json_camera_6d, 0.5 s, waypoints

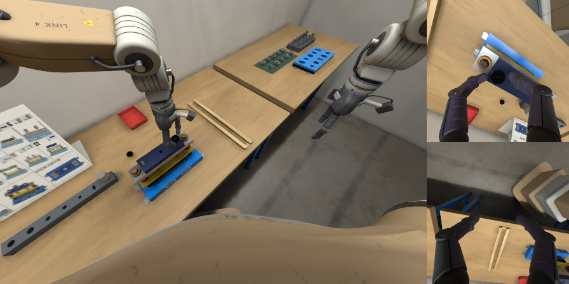R 346 -49 465, 0 55 83, -59 67 -45, 68, tips 0 -43 146, 0 42 147. L -134 -16 503, 0 55 83, -16 82 -54, 36, tips 0 27 145, 0 -26 146. Base. Head -9 56. Camera 597, 0 -55 -83
{"right": {"position": [0.346, -0.049, 0.465], "rotation": [0.807, 0.494, -0.324, -0.591, 0.672, -0.447], "gripper": 0.068, "thumb": [0.000, -0.043, 0.146], "index": [0.000, 0.042, 0.147]}, "left": {"position": [-0.134, -0.016, 0.503], "rotation": [0.986, 0.137, -0.091, -0.164, 0.823, -0.544], "gripper": 0.036, "thumb": [0.000, 0.027, 0.145], "index": [0.000, -0.026, 0.146]}, "base": [0.000, 0.000, 0.000], "head": [-0.152, 0.983]}

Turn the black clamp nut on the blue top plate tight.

{"right": {"position": [0.346, -0.049, 0.465], "rotation": [0.807, 0.494, -0.325, -0.591, 0.673, -0.446], "gripper": 0.067, "thumb": [0.000, -0.043, 0.146], "index": [0.000, 0.042, 0.147]}, "left": {"position": [-0.135, -0.016, 0.502], "rotation": [0.986, 0.137, -0.090, -0.164, 0.824, -0.542], "gripper": 0.021, "thumb": [0.000, 0.020, 0.145], "index": [0.000, -0.017, 0.145]}, "base": [0.000, 0.000, -0.001], "head": [-0.153, 0.983]}
